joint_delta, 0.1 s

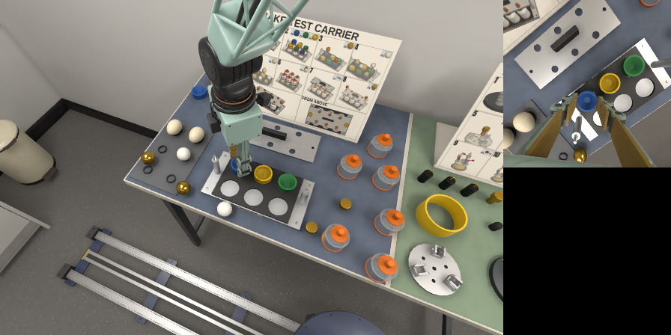R joints 34 33 114 0 33 101, 593 -387 49, 0 0 -100, -71 70 0, 50. Torso joints 59. Base. Camera 404 -31 680, 20 -47 -86, -92 -39 0

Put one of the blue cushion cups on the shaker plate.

R500502502500496500496 B500500500
